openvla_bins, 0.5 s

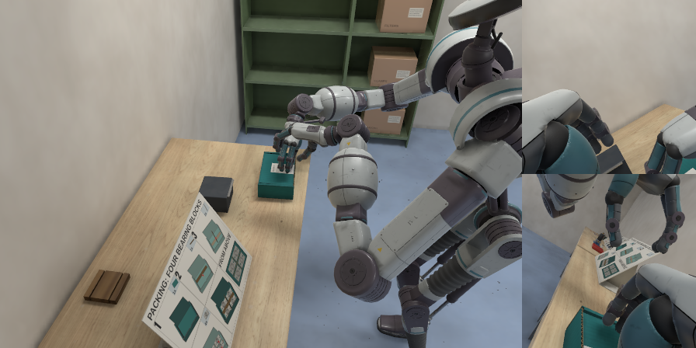R 105 -31 1543, -14 95 27, -34 20 -92, 39, tips 21 29 153, 30 88 155, 6 88 154. L 103 -80 1390, -40 55 73, 86 50 9, 60, tips 21 -18 153, 29 -98 155, 5 -98 155. Base. Camera 1018, -1 -79 -61

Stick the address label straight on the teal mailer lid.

128 124 120 128 128 128 86 128 128 128 128 128 128 128 128 128 128 128 128 128 128 128 128 128 128 128 128 128 128 128 128 128 128 128 128
